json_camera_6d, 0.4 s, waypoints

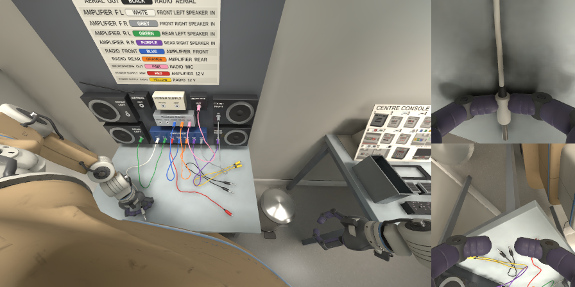R 327 269 482, -33 35 88, -66 58 -48, 20, tips 0 -19 130, 0 18 131. L -329 309 675, 8 72 69, 85 -41 33, 6, tips 0 11 128, 0 -11 128. Base. Head 26 50. Camera 714, 0 -64 -77
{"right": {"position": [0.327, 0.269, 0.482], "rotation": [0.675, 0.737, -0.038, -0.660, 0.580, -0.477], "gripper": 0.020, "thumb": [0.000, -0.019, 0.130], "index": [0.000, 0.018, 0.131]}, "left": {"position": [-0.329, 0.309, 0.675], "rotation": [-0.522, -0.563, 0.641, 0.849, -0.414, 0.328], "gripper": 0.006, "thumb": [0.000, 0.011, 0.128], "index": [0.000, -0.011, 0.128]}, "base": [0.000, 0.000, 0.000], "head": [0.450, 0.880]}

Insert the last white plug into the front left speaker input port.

{"right": {"position": [0.326, 0.269, 0.482], "rotation": [0.675, 0.737, -0.039, -0.660, 0.580, -0.477], "gripper": 0.020, "thumb": [0.000, -0.019, 0.130], "index": [0.000, 0.018, 0.131]}, "left": {"position": [-0.330, 0.287, 0.648], "rotation": [-0.523, -0.562, 0.640, 0.848, -0.415, 0.329], "gripper": 0.000, "thumb": [0.000, 0.007, 0.126], "index": [0.000, -0.003, 0.124]}, "base": [0.000, 0.000, 0.000], "head": [0.449, 0.880]}
